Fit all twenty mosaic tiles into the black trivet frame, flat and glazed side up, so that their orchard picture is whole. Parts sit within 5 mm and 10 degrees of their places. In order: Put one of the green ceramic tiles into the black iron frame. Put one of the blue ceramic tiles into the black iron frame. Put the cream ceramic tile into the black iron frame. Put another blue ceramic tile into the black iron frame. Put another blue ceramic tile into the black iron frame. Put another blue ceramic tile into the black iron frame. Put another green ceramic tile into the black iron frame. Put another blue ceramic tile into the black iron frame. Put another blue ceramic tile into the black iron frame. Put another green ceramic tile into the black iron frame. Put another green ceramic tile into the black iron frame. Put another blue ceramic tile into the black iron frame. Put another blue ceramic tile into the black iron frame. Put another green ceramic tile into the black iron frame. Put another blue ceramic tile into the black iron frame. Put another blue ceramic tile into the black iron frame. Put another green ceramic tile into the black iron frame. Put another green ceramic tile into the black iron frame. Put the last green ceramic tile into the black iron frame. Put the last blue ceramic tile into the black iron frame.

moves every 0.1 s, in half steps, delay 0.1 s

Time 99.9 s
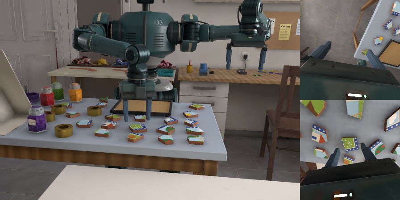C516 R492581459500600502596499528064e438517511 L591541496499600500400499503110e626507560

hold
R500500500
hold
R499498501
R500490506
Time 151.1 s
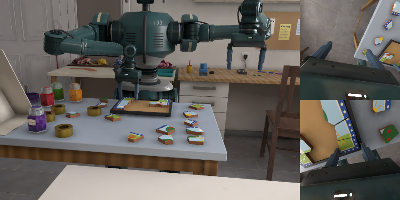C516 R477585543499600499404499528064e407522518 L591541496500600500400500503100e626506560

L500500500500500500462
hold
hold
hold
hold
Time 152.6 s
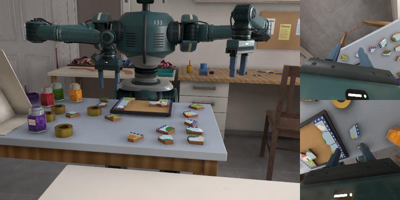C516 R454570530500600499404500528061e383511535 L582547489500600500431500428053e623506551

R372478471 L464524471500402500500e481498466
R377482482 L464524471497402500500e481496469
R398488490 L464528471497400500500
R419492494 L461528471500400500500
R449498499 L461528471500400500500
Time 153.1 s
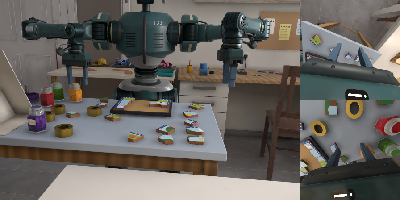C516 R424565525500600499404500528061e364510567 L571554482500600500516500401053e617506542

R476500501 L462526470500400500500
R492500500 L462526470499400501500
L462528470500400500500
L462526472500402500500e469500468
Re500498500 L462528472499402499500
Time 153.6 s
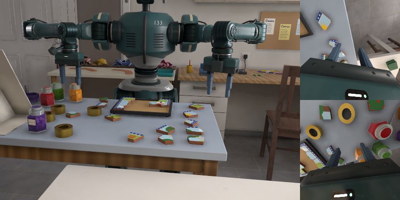C516 R418565525499600499404499528061e362511574 L560561474500600501589500454053e610508532

L461526471499402499500
L461526471499400501500
L464530471500400500500
L465528470500400500500
L464528471499400499500
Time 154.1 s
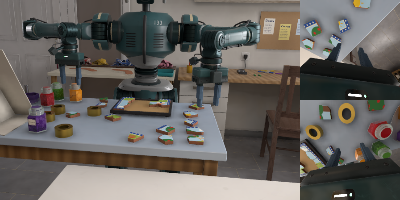C516 R418565525499600499404499528061e362511574 L550569466500600501590499543053e600509523

L464530471499402499500
L464532471499404501500
L465532472499410501500
L471528478500422500500
L476522484500440500500
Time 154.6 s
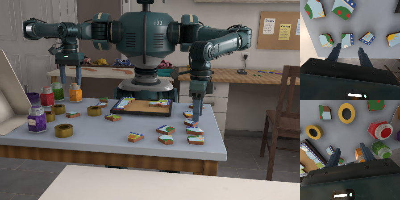C516 R418565525499600499404499528061e362511574 L540577458500600501525500597053e589514516

L486516491500464500500
L493510496500484500500
hold
hold
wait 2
L499506501
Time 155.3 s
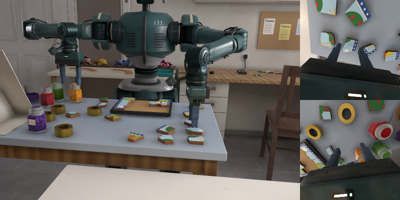C516 R418565525499600499404499528061e362511574 L538580456500600501502499600053e585516514

L497514503
L497524503
L496528501
L497522500
L500514500
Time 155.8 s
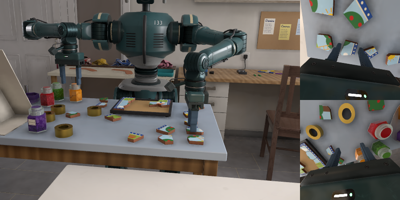C516 R418565525499600499404499528061e362511574 L537585457500600501502499600053e584518514

hold
hold
hold
L500500500500498500486
hold
hold
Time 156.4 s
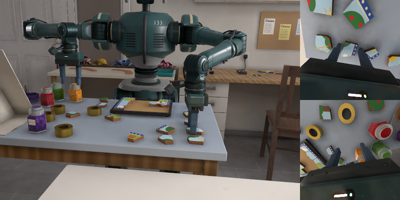C516 R418565525499600499404499528061e362511574 L537586457500600501502499600048e584519514

hold
L500498500
L499486501500504500494
L493470507500512500500
L478456521500538500500
L463450533500566500500
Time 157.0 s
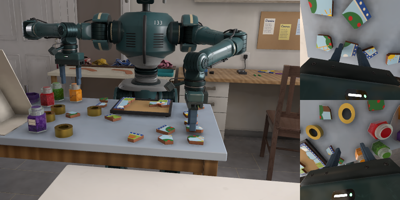C516 R418565525499600499404499528061e362511574 L536583457500600501505499600043e585517514

L450460543500586500500
L444474551500596500500
L440486553500602500500
L441494551500602500500
L440498550500600500500
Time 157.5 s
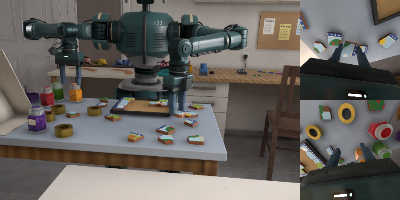C516 R418565525499600499404499528061e362511574 L523574469500600500575500566043e584513514

L438500551500602500500e472494488
L440502553500602500500
L441504554501602501500
L441506554503602500500
L442506553500602500500
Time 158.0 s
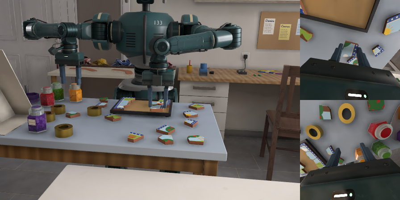C516 R418565525499600499404499528061e362511574 L507575484500600500597500477043e577513511

L441508554500602500500
L441510554500602500500
L441508551501600501500
L444506548501596501500
L454506542500582500500
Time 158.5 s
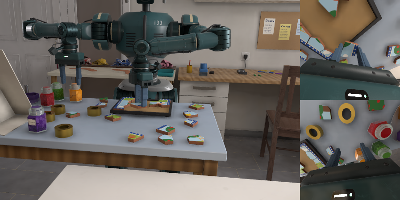C516 R418565525499600499404499528061e362511574 L492577498500600500539500408043e566514508

L465508530500562500500
L480506519501538501500
L490504510501518501500
L497500503500506500500
hold
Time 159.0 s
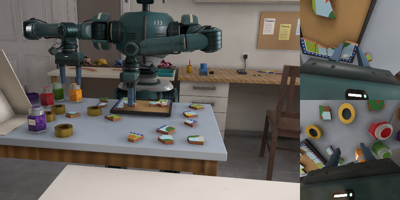C516 R418565525499600499404499528061e362511574 L484579505500600500489500401043e558515507

hold
L500500500
hold
L501504501500502500500
L503506503
L503512503500502500500
L501516501
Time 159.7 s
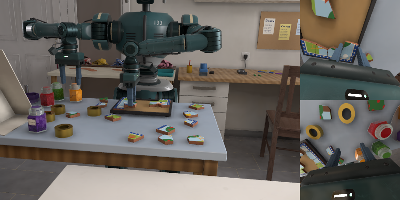C516 R418565525499600499404499528061e362511574 L484579506500600500488500401043e558516507

L499516499
L496514499
L496512499
L497508500
hold
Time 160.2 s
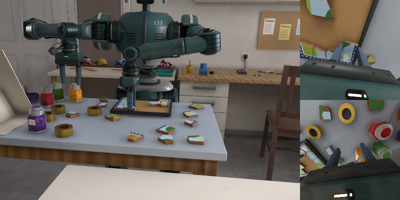C516 R418565525499600499404499528061e362511574 L484583506500600500487500401043e558518507

hold
hold
L500502500500500500514
L500502500500500500511
hold
hold
